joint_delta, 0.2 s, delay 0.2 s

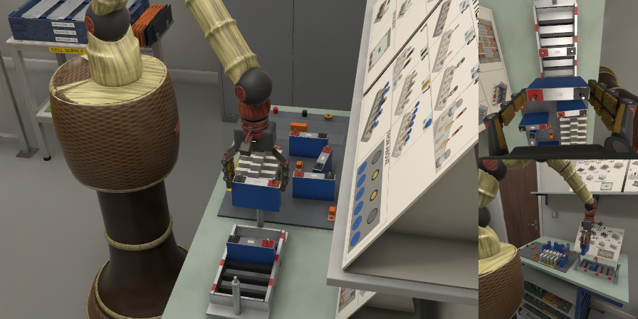R joints 40 28 28 78 0 47 -126, 525 -417 212, 0 1 -100, -100 8 0, 119. Torso joints 407. Base. Camera 706 -1544 1136, -16 79 -59, 99 16 -4

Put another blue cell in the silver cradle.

R499549523483495443495490 B500500500
